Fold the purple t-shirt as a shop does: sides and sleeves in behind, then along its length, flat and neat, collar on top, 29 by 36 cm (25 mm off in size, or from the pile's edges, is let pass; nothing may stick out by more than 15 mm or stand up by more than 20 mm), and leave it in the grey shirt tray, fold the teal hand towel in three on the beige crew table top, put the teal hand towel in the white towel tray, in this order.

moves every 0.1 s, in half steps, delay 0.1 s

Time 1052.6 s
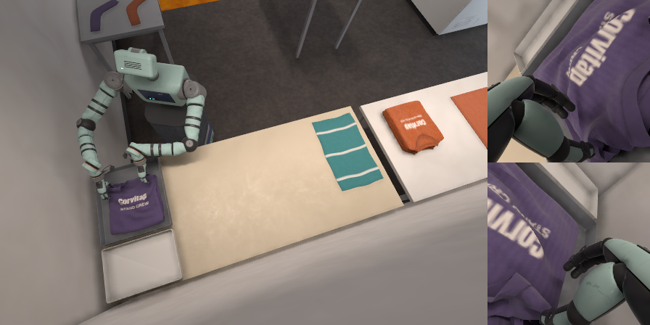C570 R320836324500600500506500400054t513506605i518572605m503573605e287801415 L367839348500600501480499598043t512488605i518433605m503432605e436804388

R503508500 L502510499498498501500
R503508500 L503512500500498500500
R501510502 L503514500500498500500
R501512502 L503514500500498500500
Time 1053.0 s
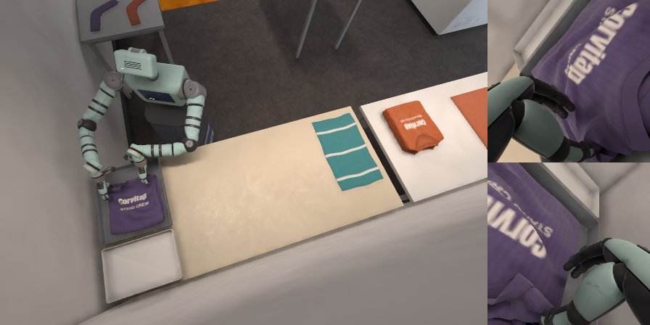C570 R320839324500600500506500400054t513506605i518573605m503573605e288803415 L368842347500600501478499598043t512488605i518433605m503432605e436806388

R503510500 L503512500500498500500
R504504502 L501506502
hold
hold
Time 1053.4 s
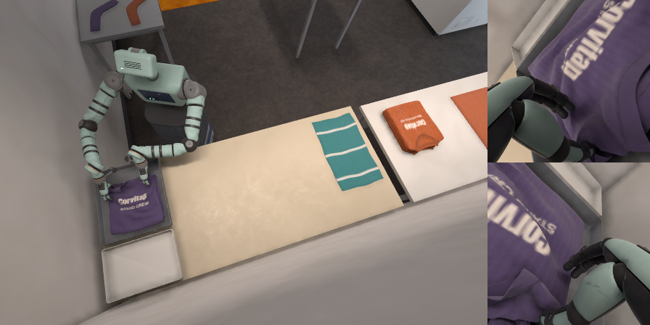C570 R320840324500600500505500400054t513506605i518573605m503573605e288804415 L367844347500600501478499597043t512488605i518433605m503432605e435807389

R501498504
R501500504 L498496507t500502500i500498500m500498500
R504504505500498500500 L492496512t500503500
R504506505 L490496513t500504500i500496500m500497500
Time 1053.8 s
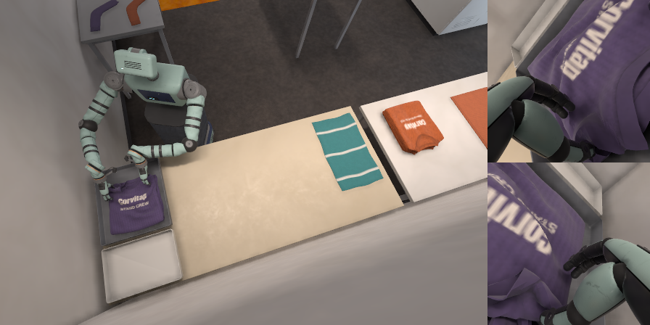C570 R320842324500600500506500400054t513506605i518573605m503573605e288804415 L366844348500600501478499597046t512490605i518431605m503431605e434807389

R504504505500496500500 L492498512i500498500
R504504505 L494498508t501504500i500496500m500496500
R503506503500498500500 L497498505m500497500
R503506503 L501502504
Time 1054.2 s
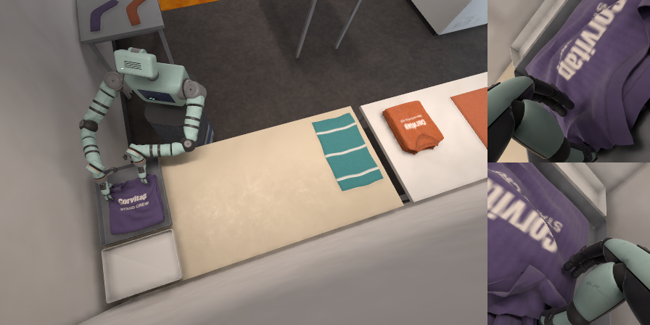C570 R321843325500600500508500400054t513506605i518573605m503573605e288805415 L365844349500600501478499597054t513494605i518428605m503427605e433807389

R503506503 L503506503
R503508503 L501510502
R501508502 L501512502
R500504503 L503510503
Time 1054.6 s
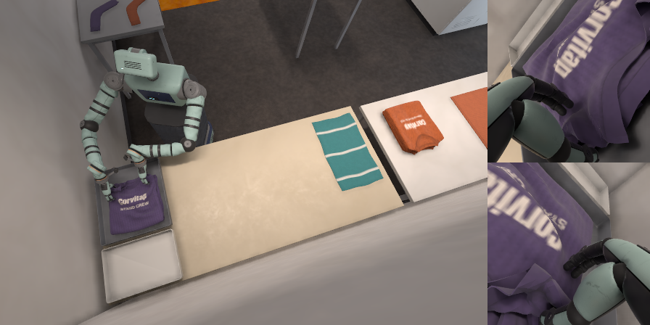C570 R321846325500600500509500400054t513506605i518573605m503573605e288806416 L365848349500600501478499597055t513494605i518427605m503427605e433808390

R500502503 L503506503
L503502503
hold
hold
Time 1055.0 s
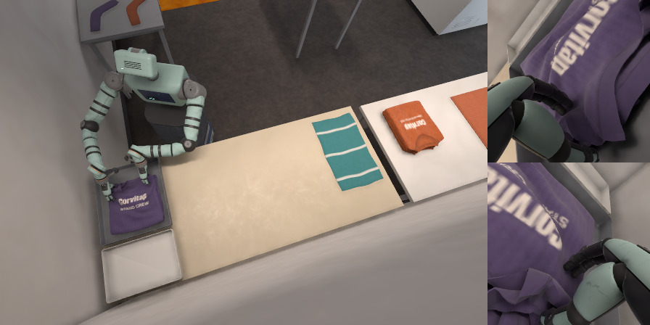C570 R320847325500600500508500400052t513507605i518572605m503572605e288807416 L365849350500600501478499597053t513494605i518428605m503428605e433809390

Rt500503500i499498500m500498500 Lt500499500i500503500m500503500
Rt500507500i499496500 Lt500498500i500502500m500501500
Rt501515499i499491500m500495500 Lt500491500i500506500m500503500
Rt501521497i500486499m500492499 Lt500501500i500501500m500501500
Rt501518497i500487498m500491499 Lt500495500i500505500m500504500
R501496504t500510498m500492499 Lt500487498i500510499m500507499
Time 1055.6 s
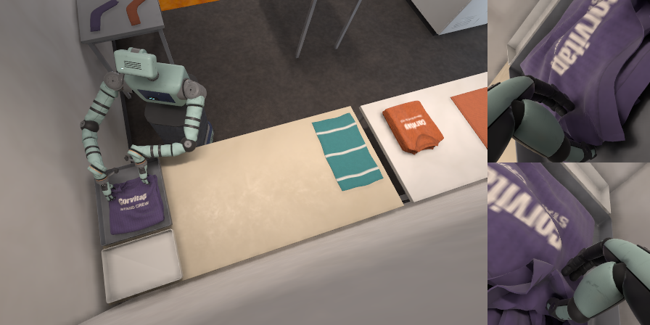C570 R320847325500600500508500400023t514525603i517559605m503564605e288807416 L365849350500600501478499597048t513491605i518431605m503430605e433809390

R502496506t500503500m500494500 Lt501479496i500514498m500509498
R502496506t499497501i500501500m500498500 Lt501480495i500514497m500510498
R501496507t499492502i500504502m500501501 Lt501486497i500511498m500509499
R501496507t499489502i500506502m500502501 Lt500495500i500506500
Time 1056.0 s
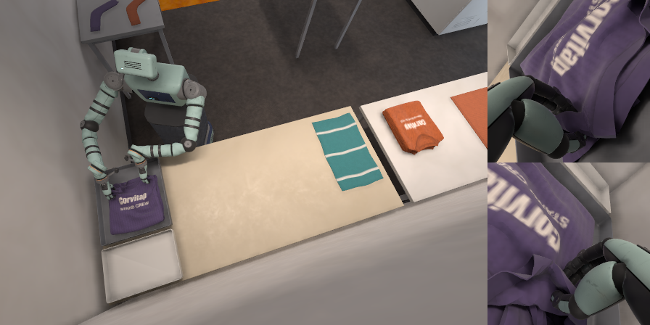C570 R320847325500600500508500400021t513526603i517558604m503560605e288807416 L365849350500600501478499597012t514469601i518448603m503441604e433809390

R501496507t500494501i500502501m500499500 Lt500500501m500504500
R501496507 L501496504t499503502m500503501
R502496506t500502500i500496500m500497500 Lm500503501
R502496506t500504500m500499500 Lt499503501i500499501
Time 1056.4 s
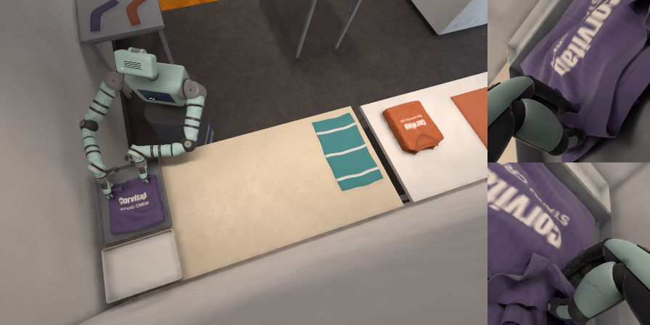C570 R320847326500600500508500400027t513520604i517559605m503559605e287807417 L365849350500600501478499597010t513470603i518450604m503446604e433809390

R501496507t501512498i500493498m500497499 Lt500500501i500501500m500503500
R501496507t501519494i500488496m500494498 Lt500495498i500505499m500504499
R501496507t502518494i500488496m500493498 Lt501492497i499507498m500505499
R501496507t501512496 Lt501487495i499509497m500506498
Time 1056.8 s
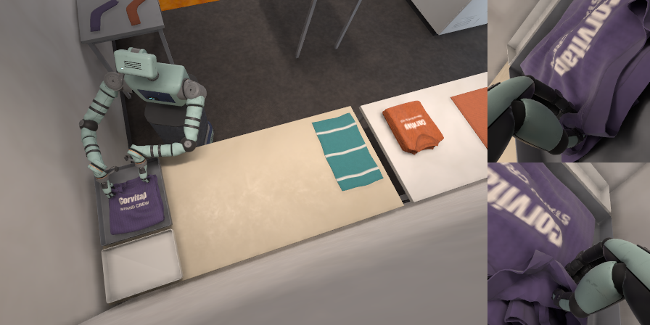C570 R320847327500600500508500400002t514536600i517548602m503554603e286807418 L365849350500600501478499597003t513467602i518453603m503450604e433809390

R501496507i500495499m500497500 L501498504t501489496i499508497
Rt501507498i500494499m500497500 Lt501489496
R501498504t501508497i499493498 Li500508497m500503499
Rt501509497i499492498m500496500 Lt502489496i500509497m501504499
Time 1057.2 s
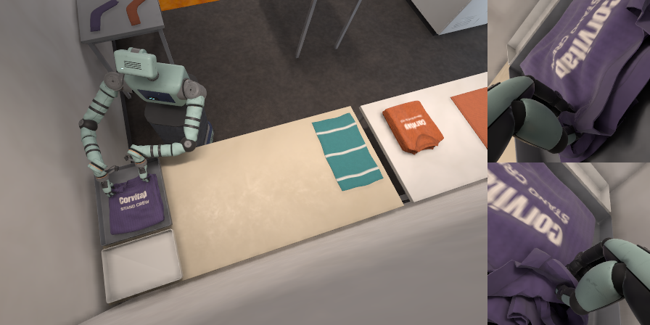C570 R320847328500600500508500400001t514536601i518549604m503551604e285807418 L365849350500600501478499597000t513465602i517453603m503452603e433809390

Rt501510496i499491497m500496499
Lt502488496i500510497m500505499
Rt501511496i500490497m500496499
Lt501487495i500511496m500505498
R503496503t501512495 Lm501506498
Ri500489496m501495499 Lt501486494i499511495
Rm501495498
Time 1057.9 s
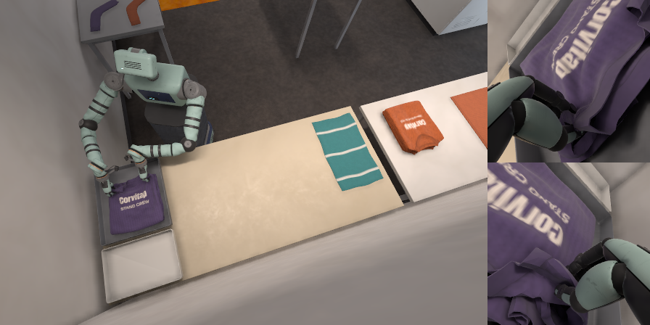C570 R320847328500600500508500400000t514536602i518548605m504548604e285807418 L365849350500600501478499597000t514466603i519454604m504454605e433809390

Rt501513494 Li498511495
Ri499488495
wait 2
R499494508 L501494504
R497492515 L501490507
R497492515 L501490510
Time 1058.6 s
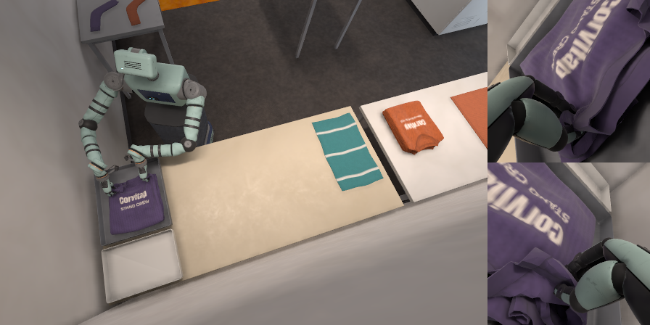C570 R320846329500600500508500400000t515536602i519548605m504548604e284807419 L364848350500600501478499597000t513466603i518454604m504454605e433809390

R496492514 L501490510
R497490515 L502490509
R497492515 L501490507
R497492515 L501492507
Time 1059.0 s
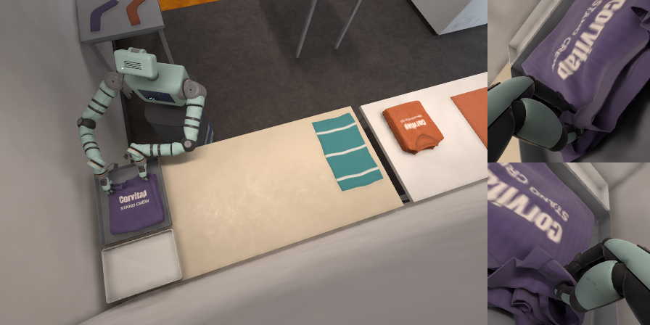C570 R319845332500600499508500400000t515536602i519548605m504548604e281807421 L364847352500600501478499597000t513466603i518454604m504454605e433809390

R495492515 L501492510
R496492514 L501490510
R499492514 L501490507
R499494511
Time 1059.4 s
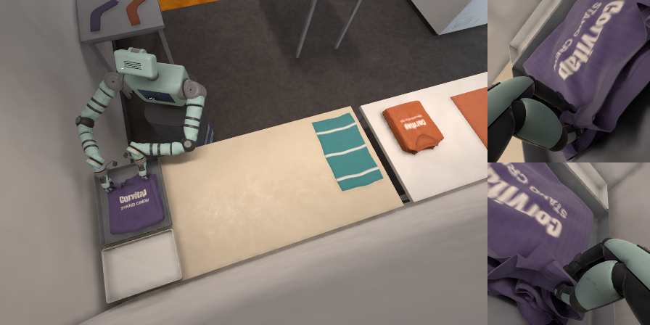C570 R317844335500600499508499400000t514536602i519548605m504548604e279807423 L364846353500600501478499597000t513466603i518454604m504454605e433809390

hold
L503496503
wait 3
R503496500
hold
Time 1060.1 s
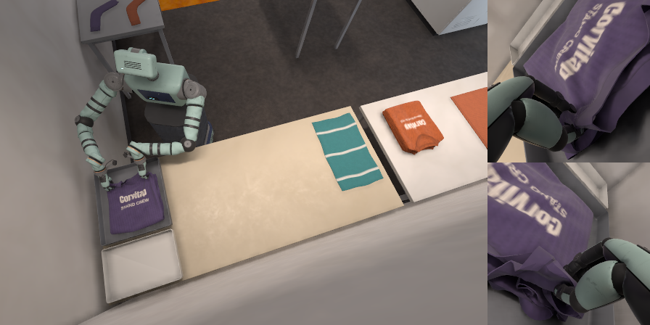C570 R317844336500600500508500400000t514536602i519548605m504548604e279807423 L364845353500600501478499597000t513466603i518454604m504454605e433808390

R504496502
hold
hold
hold
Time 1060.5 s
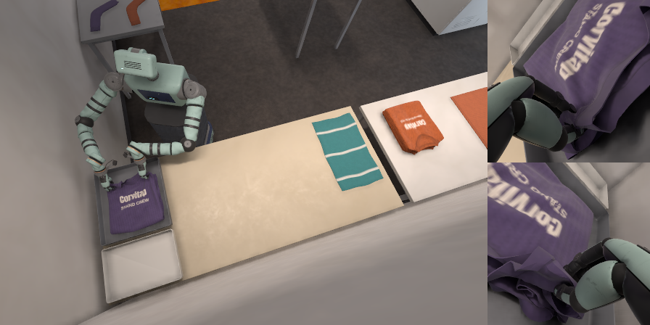C570 R317844335500600500508500400000t514536602i519548605m504548604e279807423 L364845353500600501478499597000t513466603i518454604m504454605e433808390

R498496507494500500500 L502500506497500500500
R496498514489500499500 L502502506
R495500515489500499500 L501502507496500498500
R495502515489500499500 L501502507494500500500
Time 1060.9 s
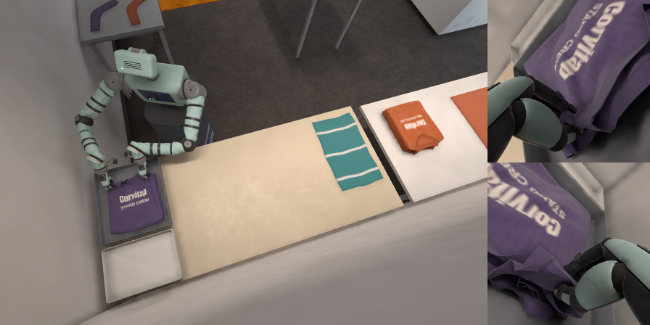C570 R316845337501600494508494401000t514536602i519548605m504548604e276809427 L364846354500600498478502597000t513466603i518454604m504454605e433809390

R496502514487500500500 L502504506494500500500
R496502514489500499500 L502504506496500498500
R496504514490500498500 L501502507496500498500
R499506514492500499500 L501502507494500500500
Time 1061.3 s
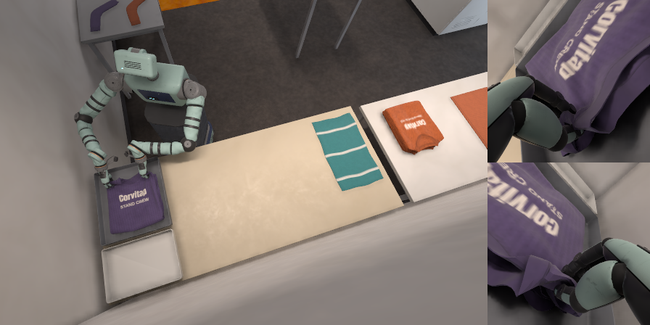C570 R315846340502599485508485402000t514536602i519548605m504548604e273812432 L364848355501600495478505597000t513466603i518454604m504454605e432810391

R498508513493500501500 L502504509
R498508513492500499500 L504502507497500500500
R498508513492500499500 L502502506494500500500
R498510513494500500500 L501502504
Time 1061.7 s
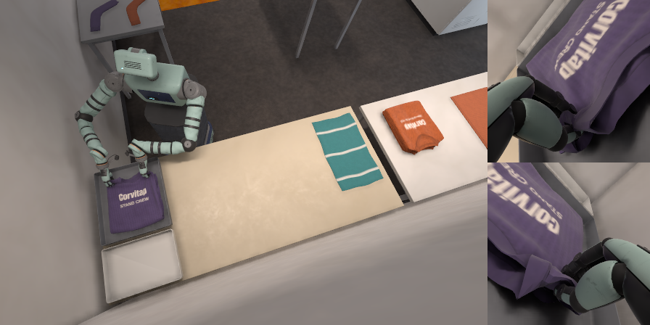C570 R314849342502598478508478403000t514536602i519548605m504549604e271815436 L364849356502600491478509597000t513466603i518454604m504454605e433812391

R499506508497500500500 L501500504499500498500
hold
hold
hold
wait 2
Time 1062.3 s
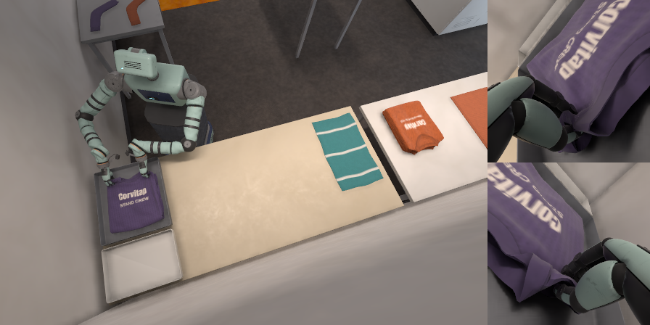C570 R314850343502597478508477403000t514536602i519548605m504549604e270815438 L364850356502600491478510597000t513466603i518454604m504454605e432812391

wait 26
R501496502503500500500 L503498503501500502500
R500498503507500502500i498489496 L501498504504500502500t501487495i499511496
R500498503510500502500t500509497i498492497m500496499 L501498504507500502500t501491497i499507497m500503498
R501496504510500499500t499499500i499499499m499500500 L501498504t500500501i499500499m499498499e500492497
R501496504510500499500t499492502i500503501m499503501 L502496506504500502500t500506501i500495500m499495500
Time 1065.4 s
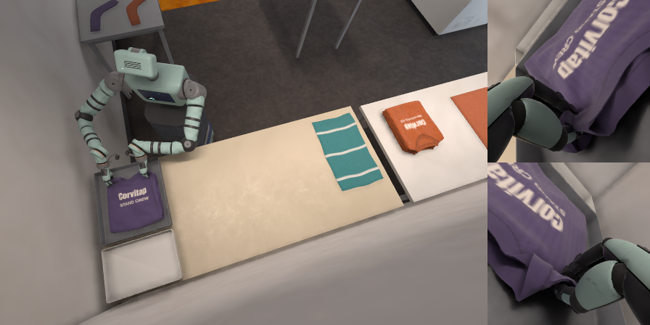C570 R314850343502599483509483402000t514535603i517548605m504549605e271814436 L364850356501600494478506597000t513466603i518454605m504454605e433811391

R501496504510500502500t499491502i500504501 L501496507507500502500t500507502i500495501
R501498504510500502500t499490502i500506501m500505500 L501498507507500502500t500510501i500492501m500494501
R501498504508500501500t500495501i500503500m500503500 L502498506506500500500t500505501i500496501m500497501
R500496506508500501500t500496500i500504500m500504500 L502498506506500500500t500505500i500496500m500496500
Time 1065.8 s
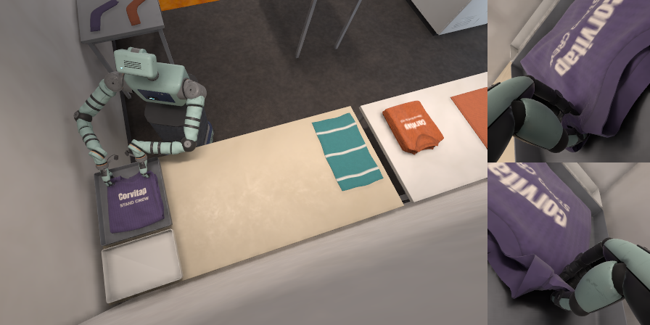C570 R313850344501600490509490401014t512526605i517552606m503553605e271812434 L363850357500600498478502597014t513474605i518447605m503447605e433811391

R500496506510500502500t500499500i500502500m500501500 L501498507505500503500t500502500i500499500m500498500
R501498504511500501500t500496500i500504500m500503500 L499498508505500503500t500504500i500496500m500496500
R501498504510500499500 L502498509506500500500i500497500
R500498506508500501500 L501498510506500500500
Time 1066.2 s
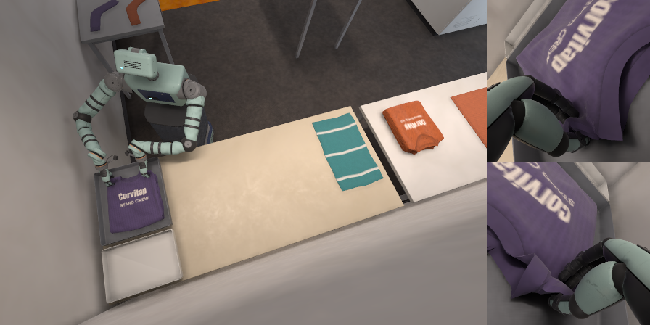C570 R313850345501600498509498400020t512523605i517556605m503556605e272810432 L363850359499600503478497597021t513478605i518444605m503444605e433811391

R498498507510500502500 L499498511506500500500
R498498507510500502500 L500498513507500502500
R501498507508500501500 L502498511
R501498507508500501500 L502498511504500502500
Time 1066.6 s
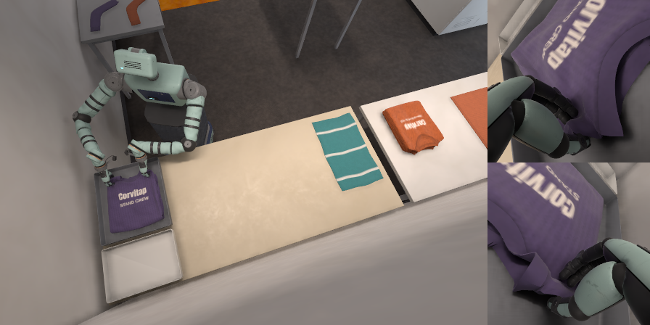C570 R312851346500600505509505401024t512521605i518557605m503558605e272809431 L363851361498600507478492597024t513479605i518442605m503442605e433811391

R500496506508500501500 L502496509507500502500
R500490503503502500500 L502490506503500500500
R501482502 L501484504
R504474502497502500500 L501476504497500500500
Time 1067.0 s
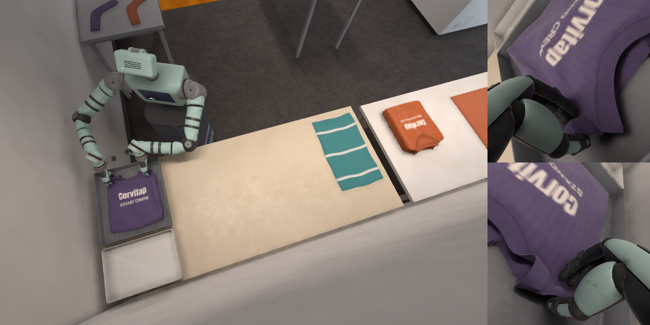C570 R312850347500600509508509401024t512521605i518557605m503558605e272807430 L363849362498599510478490597024t513479605i518442605m503442605e433811391

R505466503496502501500 L501466502
R505464503 L503464503497500500500
R504464502497502500500t500499500i500501500m500501500 L504464502496500498500t500501500i500499500m500499500
R507464499 L503466500496500498500
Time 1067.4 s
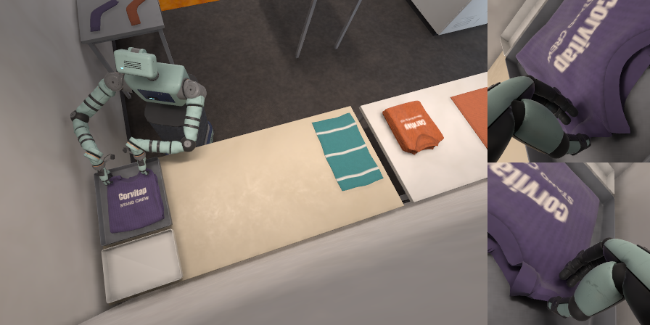C570 R313843347500600506507506400024t512521605i518557605m503558605e271804430 L363842362498600507478493597024t513479605i518442605m503442605e432807389

R507468496497500500500t500498500i500502500m500502500 L503468497497502500500t500502500m500498500
R508470493494500500500 L505466493494502500500t500501500m500499500
R511466491494502500500i500502500 L505468493494502500500t500502500i500499500m500499500
R511466488496502501500m500501500 L505468490496502498500t500501500m500499500
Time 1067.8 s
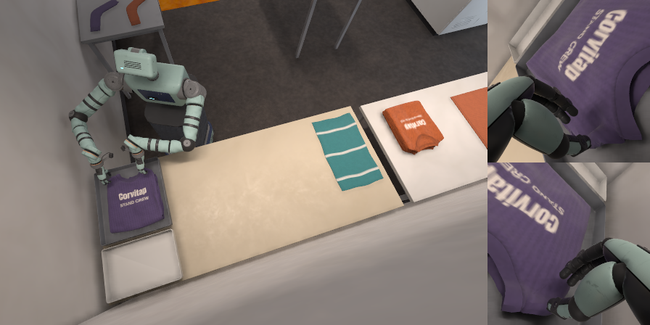C570 R314837345500600504506504400027t512519605i518559605m503559605e272802428 L363837361499600504479496598027t513480605i518441605m503441605e433803388

R513468484496500501500t501498500m500502500 L507466486496502498500t500502500i500498500m500498500
R514466483494500500500i500501500 L510466484497502500500
R513468484m500501500 L508468485496502501500
R509478489497502500500 L506480492
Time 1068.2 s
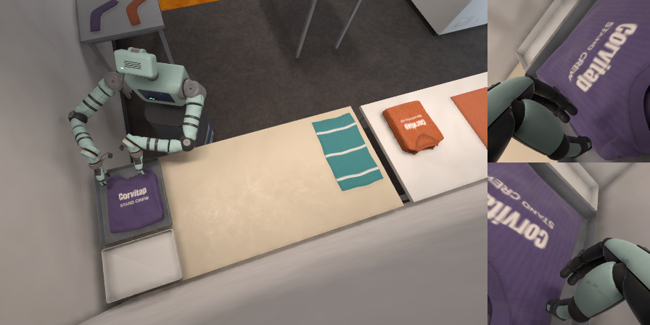C570 R316830341500600500506500400030t513518605i518561605m503561605e274799425 L364830357500600501481499598030t513482605i518439605m503439605e434799387

hold
hold
hold
B500501500
B499504501
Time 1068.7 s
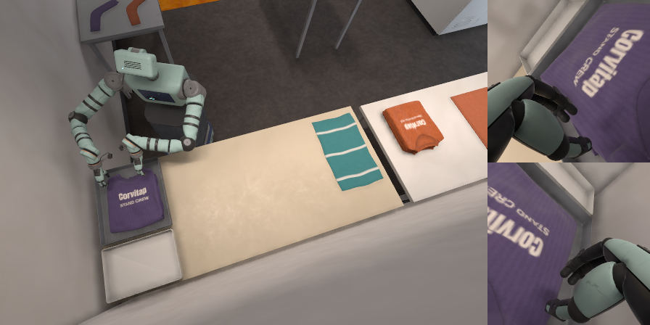C570 R317829340500600500505500400031t513518605i518561605m503561605e275799424 L364829356499600500481500598031t513482605i518439605m503439605e434799387

L503496503 B498508502
L505494503500500500500 B496513503
B495518505
L505496503 B494522506
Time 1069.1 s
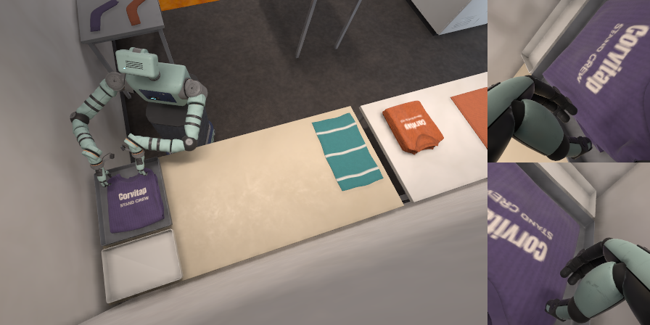C570 R324829340500600500506499400031t513518605i518561605m503561605e281799424 L371829357500600500480500598031t513482605i518439605m503439605e441798388

B493526506
B492530507
B491534509
B490538510
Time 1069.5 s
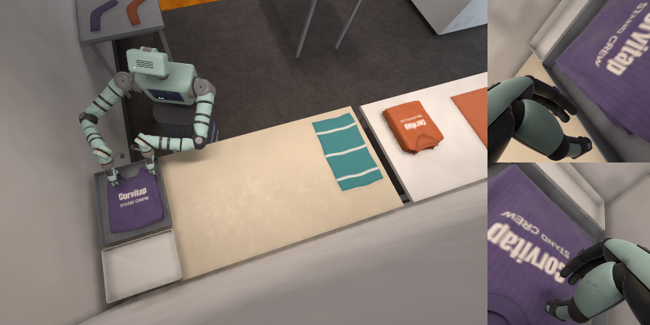C570 R341829340501600500508500400031t513518605i518561605m503561605e296799423 L388829358500600500478500597031t513482605i518439605m503439605e457798391

B489542510
B488545511
B488548512
B487552513
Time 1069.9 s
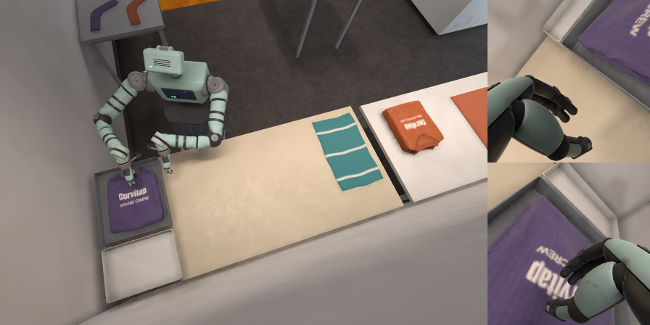C570 R363829341500600500511500401031t513518605i518561605m503561605e319799422 L410829360500600500475500597031t513482605i518439605m503439605e480798396

B485555514
B484557514
B484560515
B483562516
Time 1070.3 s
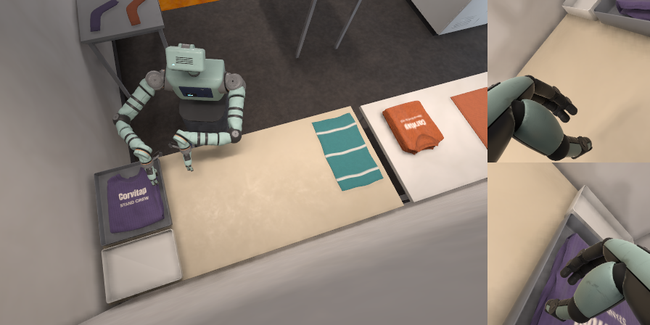C570 R400829344500600500516499401031t513518605i518561605m503561605e348799423 L445829366500600500470500595031t513482605i518439605m503439605e511798403

B483565516
B483566516
B482567517
B481569518
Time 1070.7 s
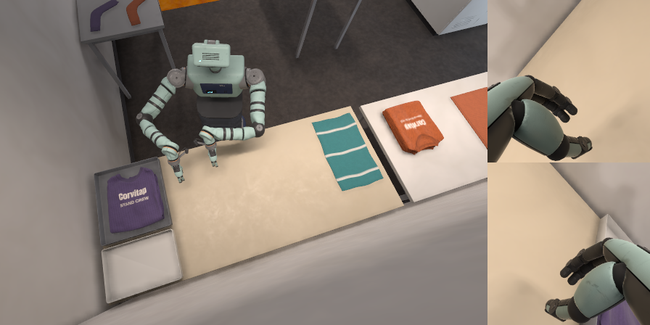C570 R433829348500600500520500402031t513518605i518561605m503561605e382799425 L477829371500600500466499594031t513482605i518439605m503439605e546798414

B481569517
B481570517
B481571518
B481570518
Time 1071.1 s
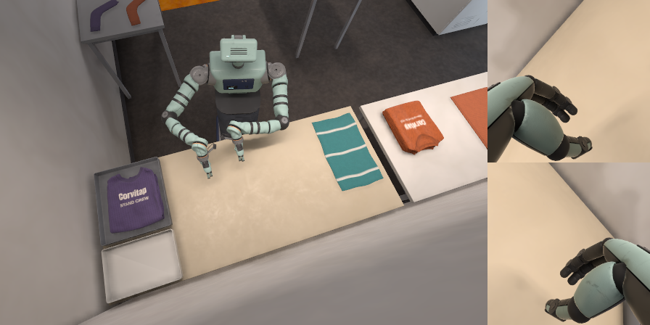C570 R478829356500600500526500404031t513518605i518561605m503561605e418799429 L521829382500600500460500592031t513482605i518439605m503439605e582798427

B481570518
B481570517
B481569517
B481568517
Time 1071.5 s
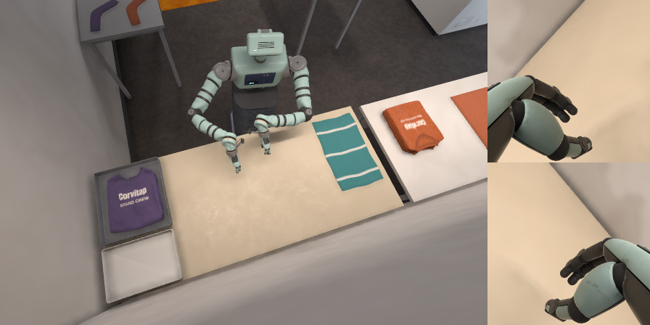C570 R512829365500600500531500405031t513518605i518561605m503561605e454799435 L554829393500600500456499590031t513482605i518439605m503439605e617798442

B482566517
B483565516
B483564516
B483561515
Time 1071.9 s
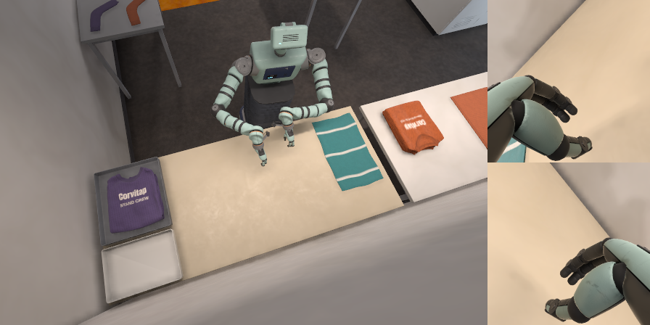C570 R549829375500600500536500407031t513518605i518561605m503561605e486799443 L589829406499600500451499587031t513482605i518439605m503439605e649798458

B484559515
B485556514
B486553513
B487550513
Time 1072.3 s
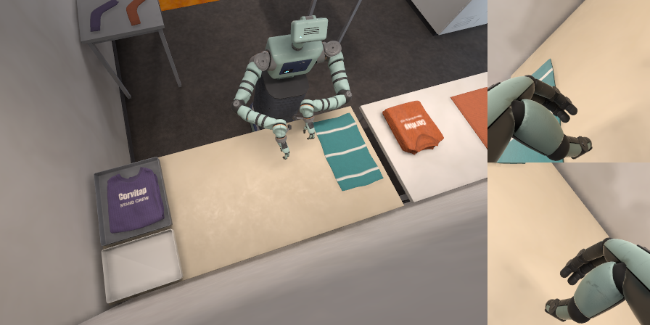C570 R581829387500600500540500408031t513518605i518561605m503561605e514799451 L620829419499600500447500585031t513482605i518439605m503439605e676798473

B487547512
B488544511
B490540510
B491536509
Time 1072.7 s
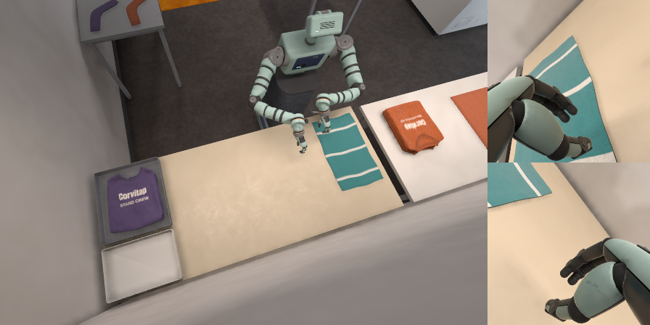C570 R606829396500600500543500410031t513518605i518561605m503561605e536799458 L643829430499600500444500583031t513482605i518439605m503439605e697798486

B491532508
B492528507
B494524506
B495520505
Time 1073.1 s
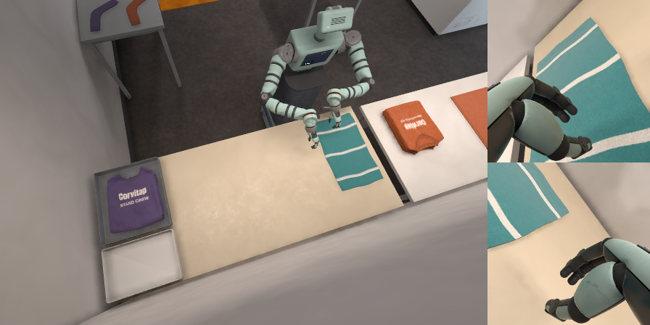C570 R624829404500600500546499411031t513518605i518561605m503561605e550799463 L660829438499600500442500581031t513482605i518439605m503439605e711798494

B496516503
B497511502
B499507502
hold
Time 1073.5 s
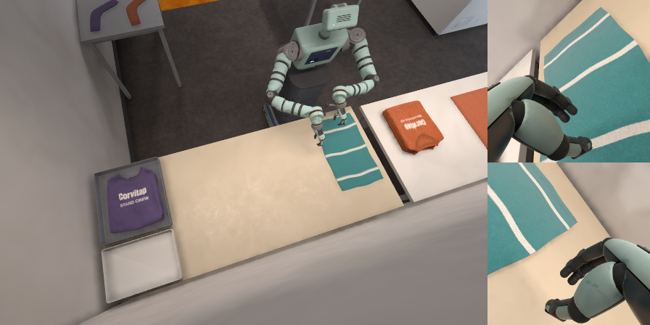C570 R630829407500600500546500411031t513518605i518561605m503561605e556799465 L666829441499600500441499581031t513482605i518439605m503439605e716798498

hold
hold
hold
hold
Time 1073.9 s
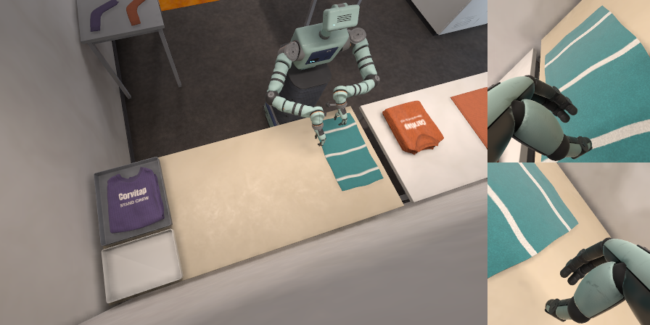C570 R630829406501600500547500411031t513518605i518561605m503561605e556799465 L666829441500600500441500581031t513482605i518439605m503439605e716798498

hold
hold
hold
R509500526500502500500i500501500 L523500517500506500500t500501500i500499500
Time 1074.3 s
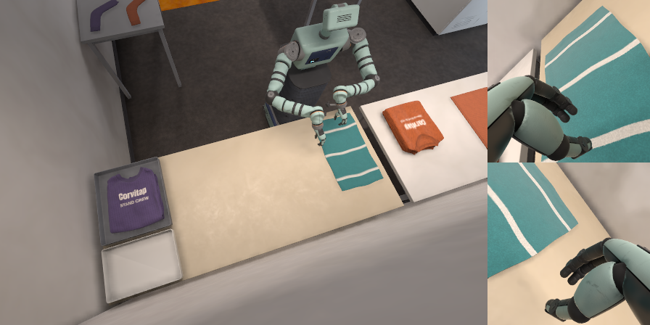C570 R630829406500600500547500411031t513518605i518561605m503561605e556799465 L666829441500600500441500581031t513482605i518439605m503439605e716798498

R516502549t500499500m500501500 L546502532499510498500m500499500
R520502557498502501500i500501500 L552504537497512500500i500499500
R518504555500504500500t500498500i500502500m500502500 L550506534500512500500t500502500i500498500m500498500
R517506551500504500500 L546506532502512499500
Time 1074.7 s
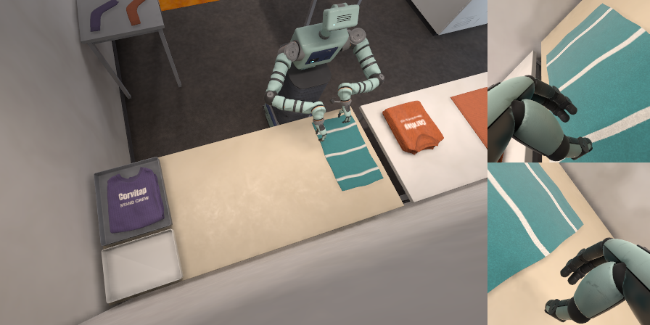C570 R634830418501600499544499410033t513517605i518562606m503562605e554800466 L676830448500600499449501586033t512483605i518438605m503438606e729802504

R515508548500504500500t500498500m500502500 L542508530500512500500t500502500
R513510546 L540510529500512500500m500499500
R514510544500502500500t500498500i500501500 L539510527500512500500t500502500i500499500m500499500e537526537
R514510541500504500500 L535508525499512498500
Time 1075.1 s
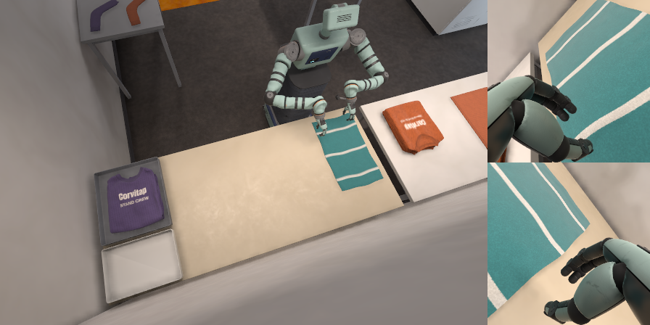C570 R637833429501600498542498409037t513515605i518564606m503564606e554802466 L686833455500600498458501591037t512486605i518436605m503436606e739806513

R513510539t500498500i500502500m500501500 L531510524499512498500i500498500m500498500
R510510536500502500500t500499500 L528512521502514499500
R509512535500504500500 L525512520500512500500i500499500
R509512532 L523512520499508498500
